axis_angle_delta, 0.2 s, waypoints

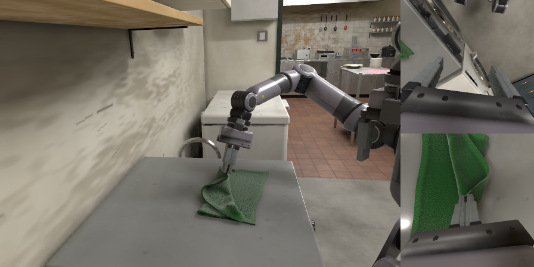R 423 -488 65, 40 9 -91, 80 -52 30, 4. L 398 -69 220, 0 0 -100, 0 100 0, 94. Camera 932 122 434, -54 -79 -31, -82 58 -4

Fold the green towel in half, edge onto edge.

right position: -2.0 1.3 0.2; rotation: -0.32 -0.17 0.93 8.6
left position: 0.0 0.0 0.0
